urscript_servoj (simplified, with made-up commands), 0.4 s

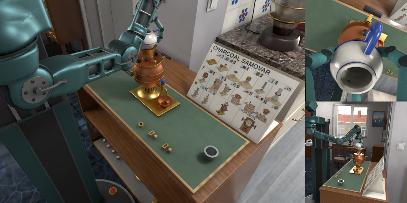R joints -107 68 68 39 -109 138, -156 531 331, -4 3 -100, 99 -15 -4, 87, tips 0 -52 152, 45 26 152, -45 26 152. Torso joints 633. Base. Camera 563 -23 778, -57 47 -67, 63 77 0
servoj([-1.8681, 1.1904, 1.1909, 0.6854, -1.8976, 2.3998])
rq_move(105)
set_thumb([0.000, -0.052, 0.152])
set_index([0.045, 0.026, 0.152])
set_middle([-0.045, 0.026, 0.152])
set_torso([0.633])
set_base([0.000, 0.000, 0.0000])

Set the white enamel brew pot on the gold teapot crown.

servoj([-1.8770, 1.1738, 1.1990, 0.6592, -1.8871, 2.4036])
rq_move(130)
set_thumb([0.000, -0.031, 0.149])
set_index([0.020, 0.005, 0.146])
set_middle([-0.020, 0.008, 0.146])
